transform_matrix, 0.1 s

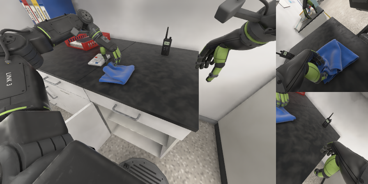R 450 -58 1014, 0 1 -100, 93 38 0, 62, tips 15 8 124, 21 85 126, 4 85 125, -13 86 122, -27 88 109. L 485 386 931, 0 -2 -100, -17 99 -2, 31, tips 15 -24 124, 21 -70 125, 4 -70 125, -13 -70 122, -28 -72 109. Camera 95 36 1195, 64 30 -71, 42 -91 0
right matrix: -0.376 0.927 0.003 0.450 0.927 0.376 0.007 -0.058 0.006 0.005 -1.000 1.014; gripper: 0.062; thumb: 0.015 0.008 0.124; index: 0.021 0.085 0.126; middle: 0.004 0.085 0.125; ring: -0.013 0.086 0.122; little: -0.027 0.088 0.109
left matrix: -0.986 -0.168 -0.001 0.485 -0.168 0.986 -0.024 0.386 0.005 -0.023 -1.000 0.931; gripper: 0.031; thumb: 0.015 -0.024 0.124; index: 0.021 -0.070 0.125; middle: 0.004 -0.070 0.125; ring: -0.013 -0.070 0.122; little: -0.028 -0.072 0.109

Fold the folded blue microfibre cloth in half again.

right matrix: -0.376 0.927 0.003 0.451 0.927 0.376 0.008 -0.058 0.006 0.006 -1.000 1.014; ring: -0.013 0.087 0.122; little: -0.027 0.088 0.110
left matrix: -0.970 -0.242 -0.005 0.476 -0.242 0.970 -0.017 0.384 0.009 -0.015 -1.000 0.954; ring: -0.013 -0.071 0.122; little: -0.028 -0.073 0.109
